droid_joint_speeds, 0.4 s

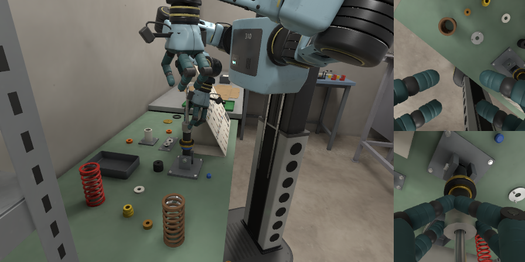R joints 106 11 -118 133 -111 70 -147, 295 -16 195, 28 1 -96, -5 100 0, 0, tips 19 -10 125, 19 1 123, -19 25 131, -19 -24 130. L joints 104 66 -83 117 -75 105 -25, 401 260 395, 0 0 -100, 20 -98 0, 37, tips 19 26 111, 19 -26 111, -19 -26 111, -19 26 111. Torso joints 745. Base. Camera 522 731 511, -29 -87 -40, -95 30 3

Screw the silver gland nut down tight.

[0.00, 0.00, 0.00, 0.00, 0.00, 0.00, 0.00, 0.75, 0.000, -0.044, 0.020, 0.000, 0.072, 0.034, 0.000, 0.066, 0.034, 0.000, -0.070, 0.036, 0.00, 0.00, 0.00, 0.00, 0.00, 0.00, 0.00, 0.67, 0.000, 0.000, 0.000, 0.000, 0.000, 0.000, 0.000, 0.000, 0.000, 0.000, 0.000, 0.000, 0.000, 0.000, 0.000, 0.000]
